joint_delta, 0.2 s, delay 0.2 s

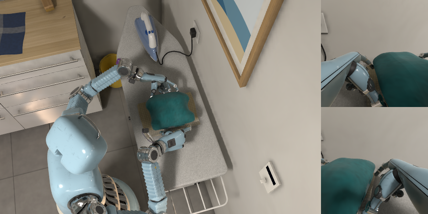R joints 52 19 -44 126 11 -88 92, 501 133 935, 0 64 -77, 100 0 -1, 72, tips 17 23 126, 16 155 128, 7 69 81, -9 63 71, -21 61 63. L joints 7 49 30 114 81 -71 25, 501 317 937, 0 -65 -76, -100 0 0, 73, tips 16 -22 126, 16 -155 128, 7 -69 81, -10 -63 71, -21 -61 63. Torso joints 310. Camera 289 -427 2337, 11 44 -89, 97 -26 -1

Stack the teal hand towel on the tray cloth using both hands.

R486484465467460535513499t500500500i500500499m500500500r500500500l501500500 L487485502463508509443499t500500500i500500500m500500500r500500500l501500500
